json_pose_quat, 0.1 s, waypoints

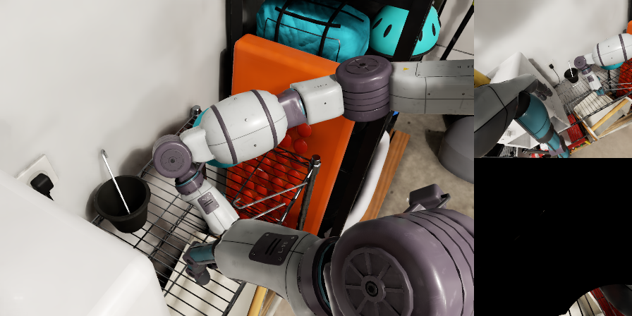R 636 149 5, -15 -26 -96, -87 50 0, 0, tips 24 46 133, 28 66 136, 9 55 92. L 448 402 388, 0 0 -100, -100 0 0, 119, tips 21 14 152, 30 -130 154, 6 -130 154. Camera 376 579 857, 33 -56 -76, -86 -51 0
{"right": {"position": [0.636, 0.149, 0.005], "rotation": [0.130, 0.494, -0.856, 0.074], "gripper": 0.000, "thumb": [0.024, 0.046, 0.133], "index": [0.028, 0.066, 0.136], "middle": [0.009, 0.055, 0.092]}, "left": {"position": [0.448, 0.402, 0.388], "rotation": [0.000, 0.707, -0.707, 0.000], "gripper": 0.119, "thumb": [0.021, 0.014, 0.152], "index": [0.030, -0.130, 0.154], "middle": [0.006, -0.130, 0.154]}}

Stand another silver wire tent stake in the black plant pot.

{"right": {"position": [0.636, 0.149, 0.036], "rotation": [0.128, 0.493, -0.858, 0.072], "gripper": 0.001, "thumb": [0.025, 0.050, 0.131], "index": [0.029, 0.061, 0.133], "middle": [0.009, 0.054, 0.086]}, "left": {"position": [0.448, 0.401, 0.388]}}
